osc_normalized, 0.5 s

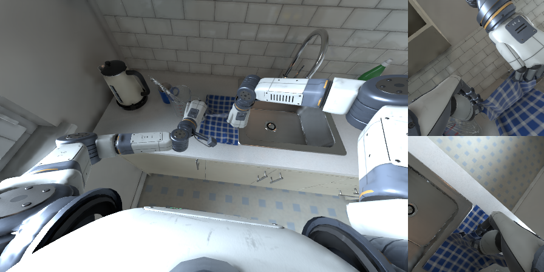R 495 -103 1046, 69 2 -72, -72 -1 -69, 0, tips 14 39 125, 22 49 125, 3 48 126, -13 47 122, -27 49 109. L 487 53 1065, 61 -13 -79, -77 16 -62, 0, tips 17 -36 124, 23 -50 125, 4 -47 126, -13 -47 122, -28 -49 109. Head 7 61. Camera 104 8 1547, 47 6 -88, 12 -99 0

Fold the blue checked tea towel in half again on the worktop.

[-0.112, 0.009, -0.226, -0.013, -0.001, -0.021, 1.00, 0.000, 0.000, 0.000, 0.000, 0.000, 0.000, 0.000, 0.000, 0.000, 0.000, 0.000, 0.000, 0.000, 0.000, 0.000, -0.097, 0.011, -0.262, 0.002, -0.016, 0.001, 1.00, 0.000, 0.000, 0.000, 0.000, 0.000, 0.000, 0.000, 0.000, 0.000, 0.000, 0.000, 0.000, 0.000, 0.000, 0.000, 0.000, 0.000]
